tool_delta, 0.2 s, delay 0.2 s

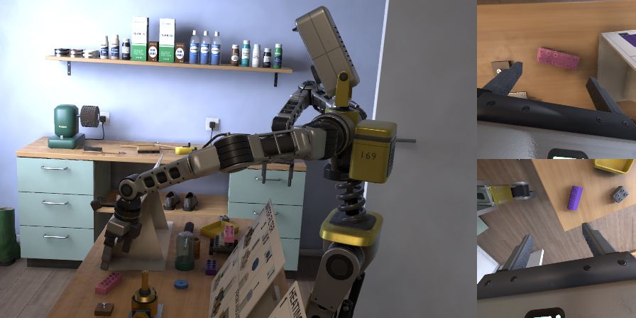R 169 525 1870, -1 100 0, -98 -1 18, 84. L -299 610 1336, -23 97 6, 26 0 97, 110. Base. Camera 706, 1 23 97, 100 -6 0

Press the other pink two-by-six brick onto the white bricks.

R500500500 L506499539500501500500
